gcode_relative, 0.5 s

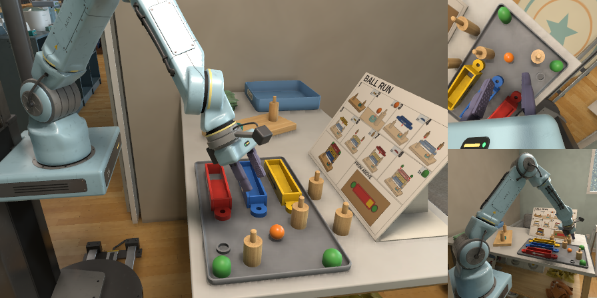R 519 -374 153, 40 -31 -86, -62 -79 -1, 50. Base. Camera 403 -910 496, 12 89 -44, 99 -13 0

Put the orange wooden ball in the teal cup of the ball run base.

G91 G1 X39.8 Y-0.8 Z-71.5 A-2.4 B-2.9 C3.2 S50.0
